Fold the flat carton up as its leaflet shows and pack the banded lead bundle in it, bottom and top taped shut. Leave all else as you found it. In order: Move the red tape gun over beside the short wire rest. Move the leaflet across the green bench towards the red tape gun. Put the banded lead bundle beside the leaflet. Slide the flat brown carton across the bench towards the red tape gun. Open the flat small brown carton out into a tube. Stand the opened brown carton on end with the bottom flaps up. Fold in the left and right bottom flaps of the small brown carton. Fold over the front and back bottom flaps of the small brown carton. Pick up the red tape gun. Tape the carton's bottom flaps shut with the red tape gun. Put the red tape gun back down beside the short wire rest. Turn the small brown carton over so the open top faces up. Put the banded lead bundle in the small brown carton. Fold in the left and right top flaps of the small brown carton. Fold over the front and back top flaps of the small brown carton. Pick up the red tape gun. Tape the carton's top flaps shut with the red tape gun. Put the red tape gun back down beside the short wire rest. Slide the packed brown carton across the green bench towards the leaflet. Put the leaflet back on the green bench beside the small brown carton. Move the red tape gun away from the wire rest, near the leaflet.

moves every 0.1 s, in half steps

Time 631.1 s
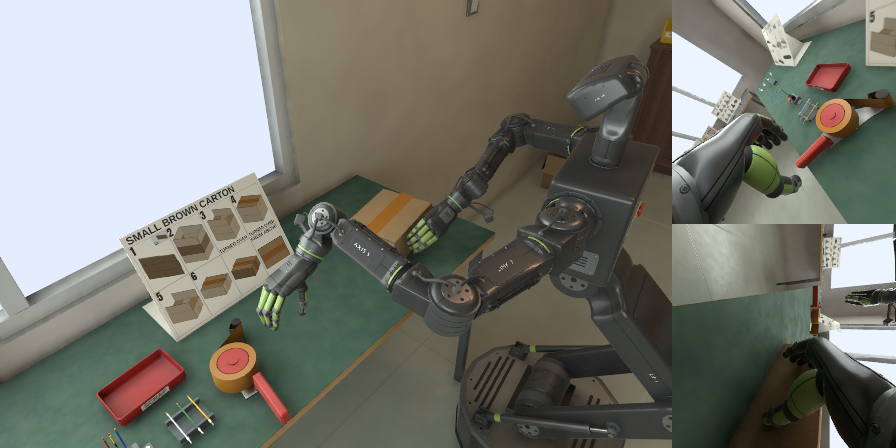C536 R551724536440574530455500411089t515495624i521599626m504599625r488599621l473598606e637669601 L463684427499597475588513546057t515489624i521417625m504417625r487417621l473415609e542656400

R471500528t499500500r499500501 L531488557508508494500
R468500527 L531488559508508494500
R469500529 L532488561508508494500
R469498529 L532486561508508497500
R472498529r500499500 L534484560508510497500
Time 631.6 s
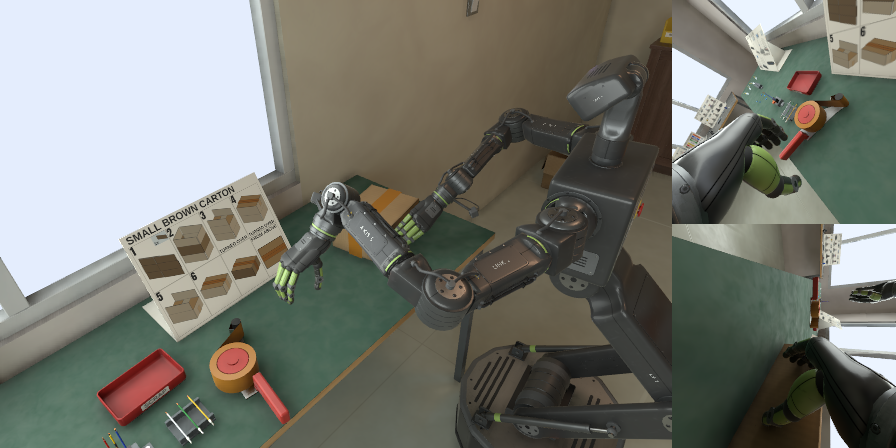C536 R543724543440574530455500410089t515495624i521599626m504599625r487600622l473598606e634665600 L470682442502598482591506540057t515489624i521417625m504417625r487417621l473415609e539656404

R472498529e493492498 L534484560508510494500e489492519
R471498528r500498500e481468492 L531484559508508494500
R471498528e476462488 L531486559508508494500
R469496529e477468487 L529488561508508494500
R471500528e476472486 L531486562506510495500
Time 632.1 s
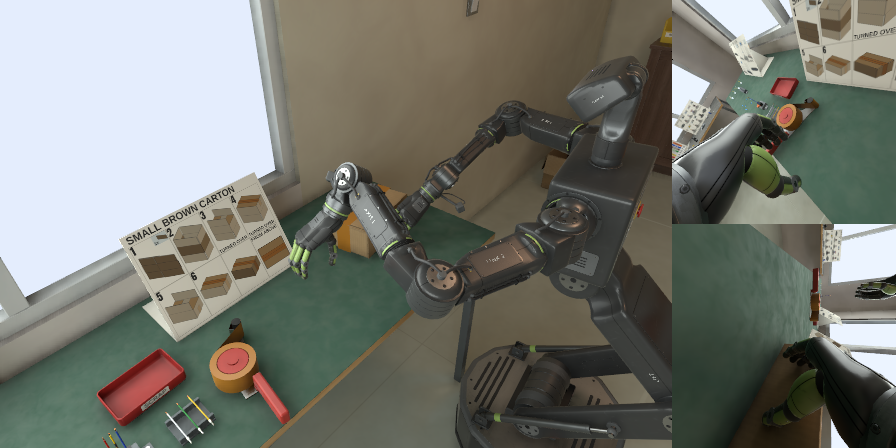C536 R534724551440574530455500411089t515495624i521599626m504599625r488599622l473598606e630658598 L478679458505599488595499532057t515489624i521417625m504417625r487417621l473415609e536655410

R469498529500500500500e475464481 L531486562508510497500
R469498529e468458475 L531486559508508497500
R469496529e464446467 L531486559508508494500
R469496532 L532484561508510494500
R469498532 L532488561508510494500e490492533
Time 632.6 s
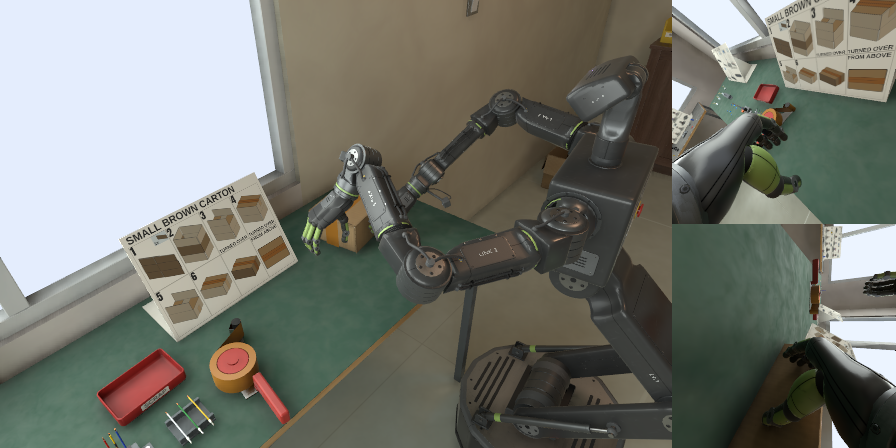C536 R525724558440574530456500410089t515495624i521599626m504599625r488599622l473598606e621645590 L486676475509599495597493524057t515489624i521417625m504417625r487417621l473415609e532654418

R471498531r499500499 L533488558508508497500e492482529
R469496529 L531486557508508497500e494480525
R471496528e468494459 L531486557506508495500e492476526
R478498520e482510481 L526490546506506495500e496482524
R485498517e491516495 L520490535506506498500
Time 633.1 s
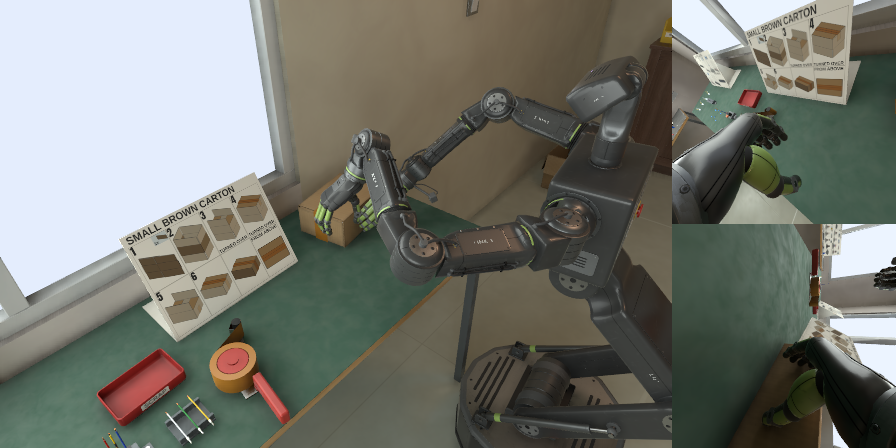C536 R516724567440574529456500410089t515495624i521599626m504599625r487599621l473598606e612639579 L494673492513599501598487515057t515489624i521417625m504417625r487417621l473415609e531648426

R495498509r500500501 L511494517
L505496506
hold
hold
R534478481
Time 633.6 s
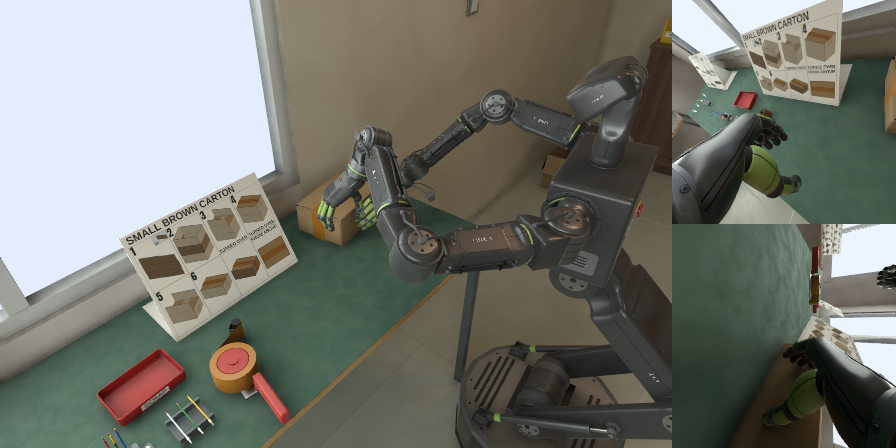C536 R515724568440574530456500410089t515495624i521599626m504599625r487599622l473598606e612640579 L495672495513599502598486513057t515489624i521417625m504417625r487417621l473415609e530648427

R564452465497500500500
R576430474493500498500 L504496499500500500500
R575424492489500496500
R572422505485498494500e555416505
R571422510484498492500e554410491
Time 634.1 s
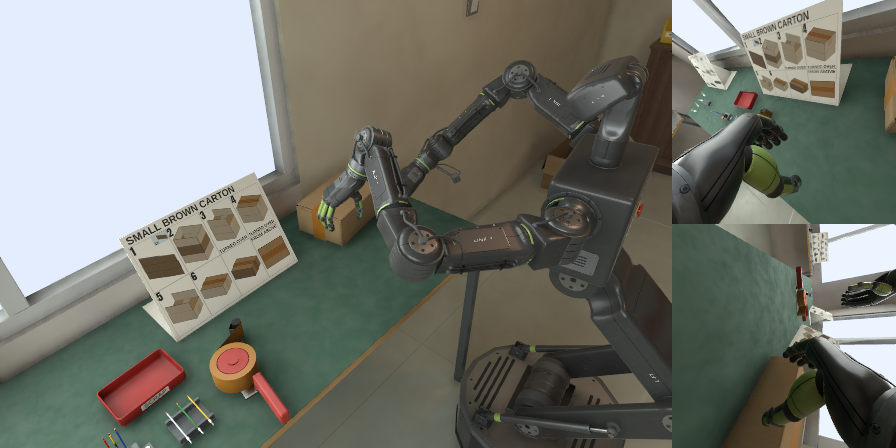C536 R533708563442578524456494410089t515495624i521599626m504599625r487599622l473598606e628624588 L495672494514599502598486513057t515489624i521417625m504417625r487417621l473415609e530648427

R571420516484500492500e561418491
R570418519482500494500e572438505
R574418521481498492500e583456516
R577420524480498490500e589470520 L504496502
R579432533476500488500e588490525
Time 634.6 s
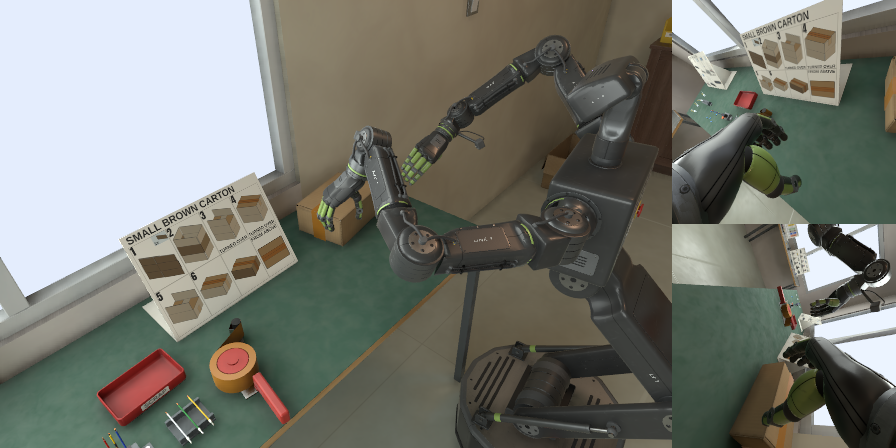C536 R554685568447584508456481412089t515495624i521599626m504599625r487599622l473598606e649609591 L495672494514599502598486513057t515489624i521417625m504417625r487417621l473415609e530648427

R578442545469500486500e589508532
R580456557465498484500e579528537
R580466567462496484500e571540536
R579470573459498483500e564552537
R580470574459498483500e558562536
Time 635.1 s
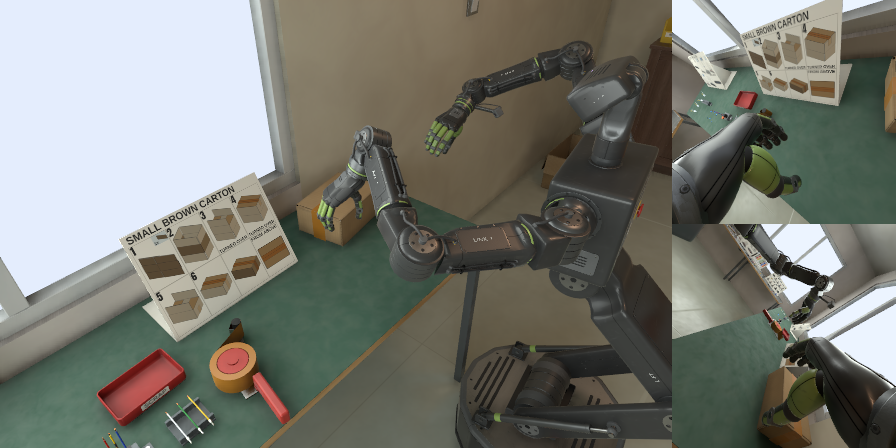C536 R574674584459588478454458422089t515495624i521599626m504599625r487599622l473598606e671617601 L495672495514599502598486513057t515489624i521417625m504417625r487417621l473415609e530648427

R578470574461498482500e547566532
R578472574460496481500e536568527
R578474574458496482500e527566522
R576476572461498482500e521560517
R569480563465498484500e513554513
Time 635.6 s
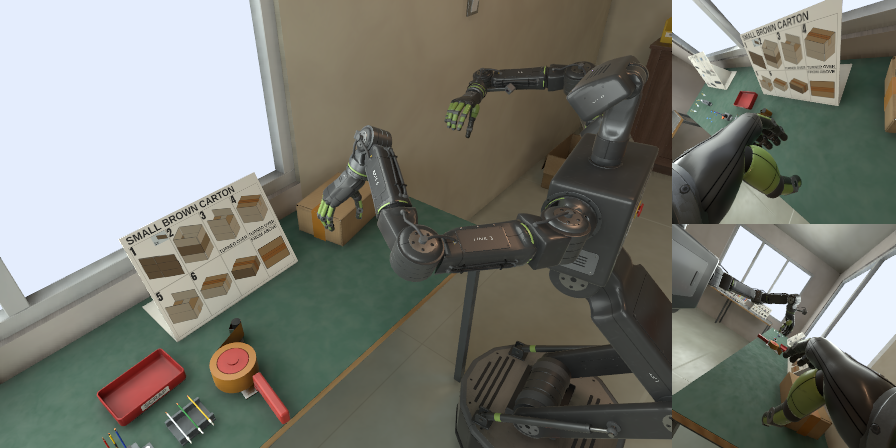C536 R595667602472580446448440439089t515495624i521599626m504599625r487599622l473598606e681635608 L495672495514599502598486513057t515489624i521417625m504417625r487417621l473415609e530648427

R556482550470498488500e500538510
R533490530e495522506
R512496509495498496500
hold
hold
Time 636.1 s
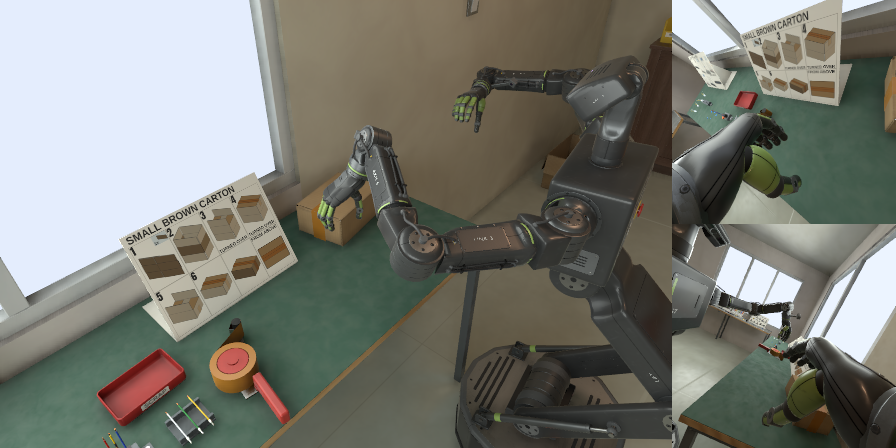C536 R601665607476574438446437445089t515495624i521599626m504599625r487599622l473598606e682640609 L495672495514599502598486513057t515489624i521417625m504417625r487417621l473415609e530648427

R500498497
hold
R499496496
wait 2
R499498498
hold
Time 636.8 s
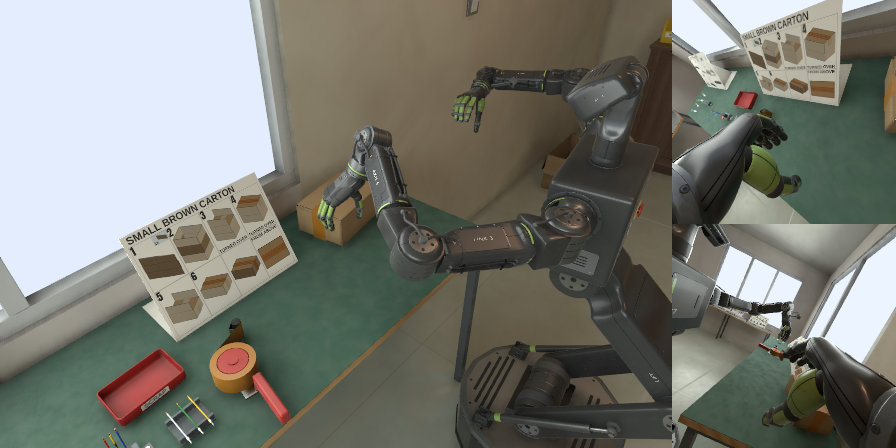C536 R600665607477575438446437445089t515495624i521599626m504599625r487599622l473598606e681640609 L495672495514599502598486513057t515489624i521417625m504417625r487417621l473415609e530648427

hold
R503496498 L502494499
R503486498e500490500 L502486499e500488503
R502472499e500476500 L502474499e500474500
R500460497e498462501 L500462497e500462500
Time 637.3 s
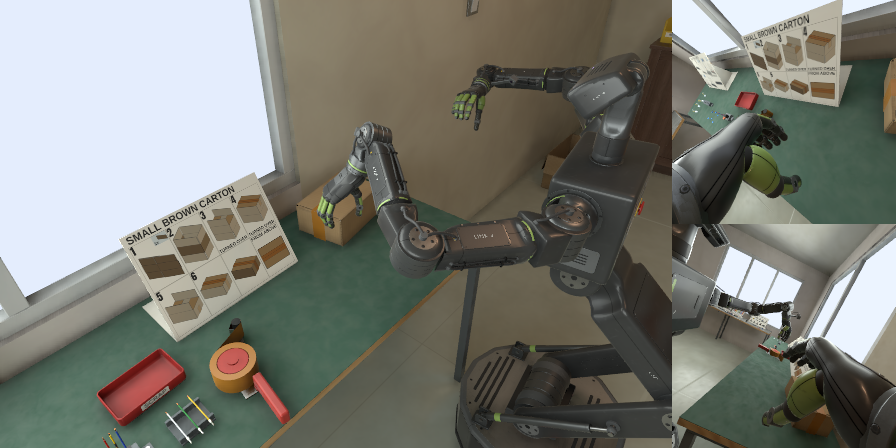C536 R600663607477575438446437445089t515495624i521599626m504599625r487599622l473598606e682637609 L495670495514599502598486513057t515489624i521417625m504417625r487417621l473415609e530645427

R500452497e500454500 L500452497e498456501
R502442499e499450498 L500442497e500450503
R502444499e499452498 L502444499e500450503
R502448499e497454500 L503448498e500454503
R500456497e498458501 L503454498e500458503
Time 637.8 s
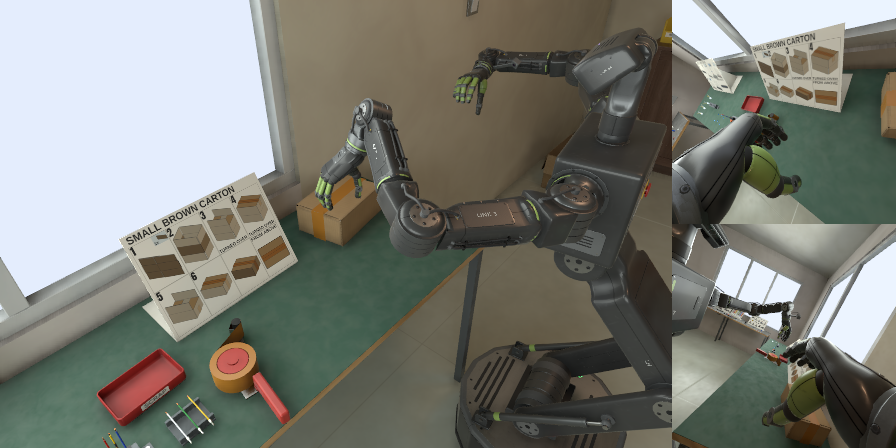C536 R600648607477575438446437445089t515495624i521599626m504599625r487599622l473598606e682625609 L495655495514599502598486513057t515489624i521417625m504417625r487417621l473415609e530632427

R500456497e498458501 L500458497e498458501
R502454496e500454500 L500456497e500454500
R503452498e499454498 L500454497e500454503
R502458499e497460500 L502456499e500460503
R502460499e497462500 L503458498e500460503
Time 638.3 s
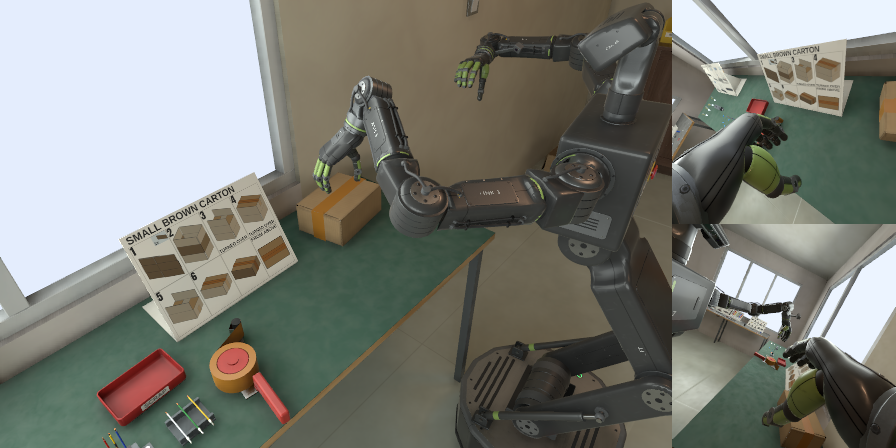C536 R600637607476575438446437445089t515495624i521599626m504599625r487599622l473598606e682613609 L495645495514599502598486513057t515489624i521417625m504417625r487417621l473415609e530621427

R502460499e497460500 L502460499e498460501
R500458497e497458500 L500458497e498458501
R502462496e498458501 L502464496e500460500
R502472496e498466501 L503472498e500468500
R503486498e497484500 L502486499e498484501
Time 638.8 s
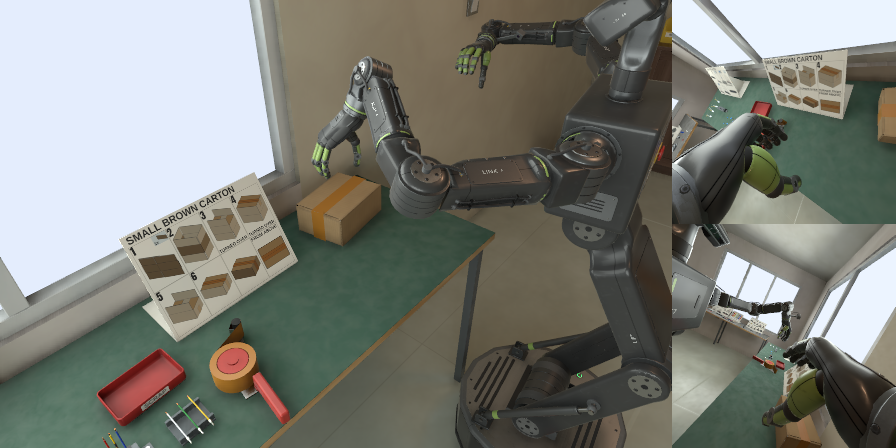C536 R600627607476575438446437445089t515495624i521599626m504599625r487599622l473598606e682602609 L495634495514599502598486513057t515489624i521417625m504417625r487417621l473415609e530610427

hold
hold
R500494497
hold
hold
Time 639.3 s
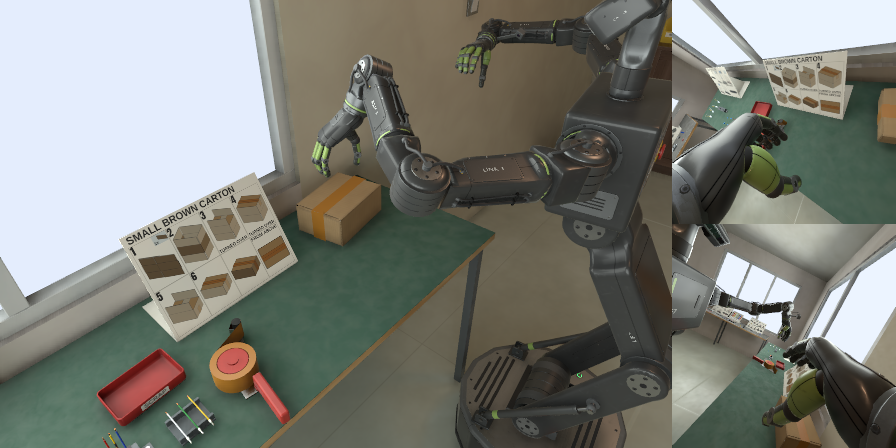C536 R600627607477575438446437445089t515495624i521599626m504599625r487599622l473598606e682602609 L495634495514599502598486513057t515489624i521417625m504417625r487417621l473415609e530610427

B499504497
B498512491
B496522483
B494532476
L497500487 B493542469
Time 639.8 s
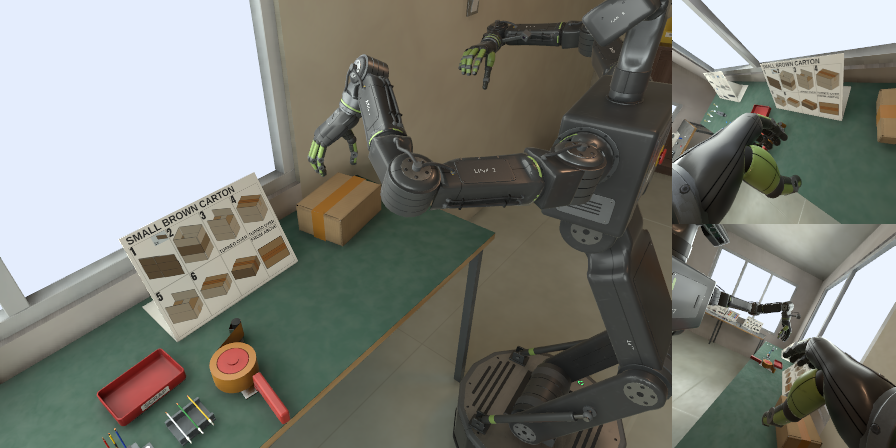C536 R602627602474574439443436448089t515495624i521599626m504599625r487599622l473598606e684602600 L492634495514599501599486509057t515489624i521417625m504417625r487417621l473415609e524610424

B492550463
B492555459
B491559456
B491561454
B491561454
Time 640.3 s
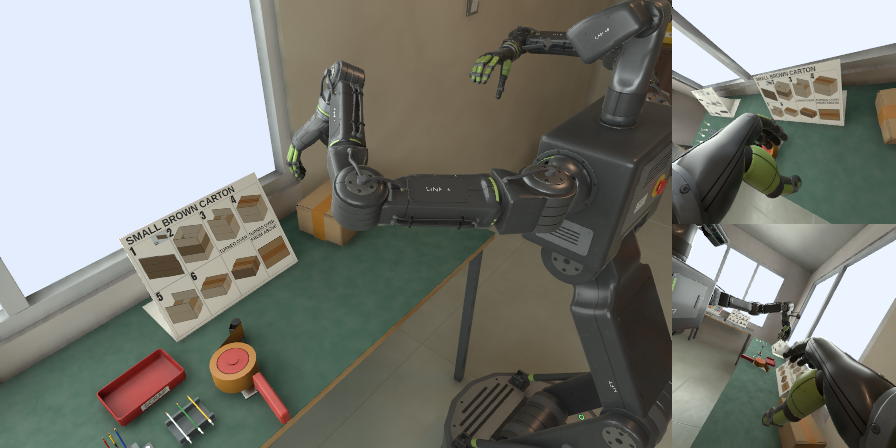C536 R605627581464575444436437457089t515495624i521599626m504599625r487599622l473598606e686602567 L480634492514599499599486493057t515489624i521417625m504417625r487417621l473415609e501610418

B491559456
B491555459
B492550463
B493543468
B494533475
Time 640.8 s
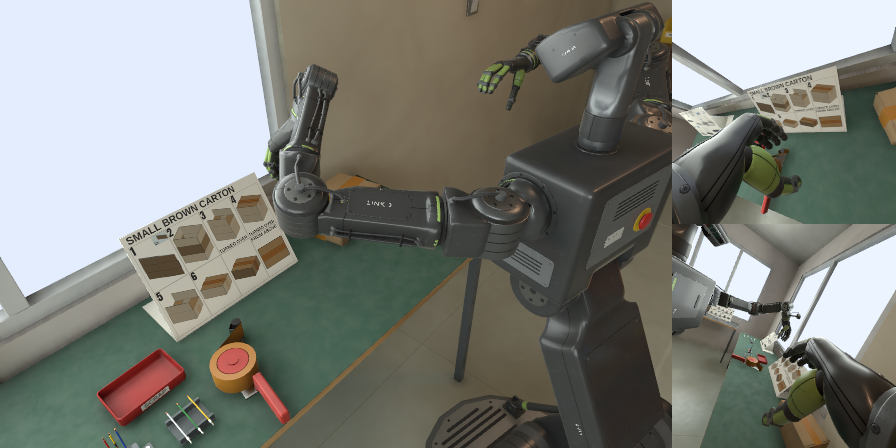C536 R605626561457575450430437467089t515495624i521599626m504599625r487599622l473598606e683602535 L468634491514599497597486478057t515489624i521417625m504417625r487417621l473415609e478610416

B496523482
B498513490
B499506495
B497508493
B493517485
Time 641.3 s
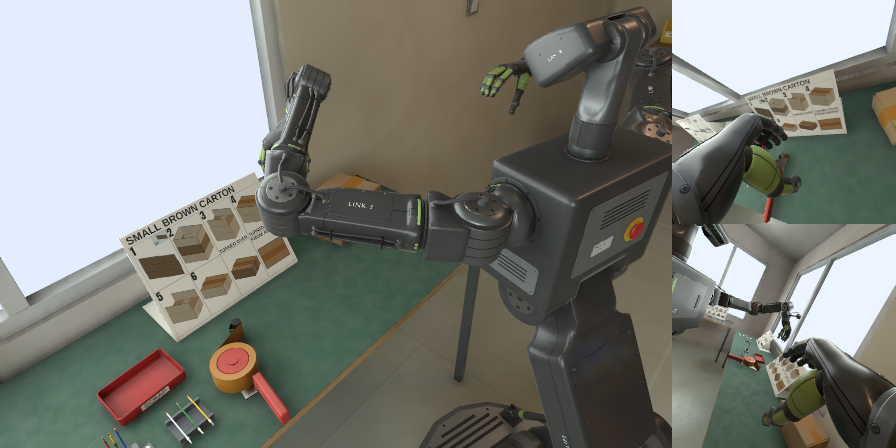C536 R606627557454574451429437470089t515495624i521599626m504599625r487599622l473598606e682602526 L466634493513599496596486475057t515489624i521417625m504417625r487417621l473415609e472609417

B490528477
B487538469
B484547462
B482553457
B482557453
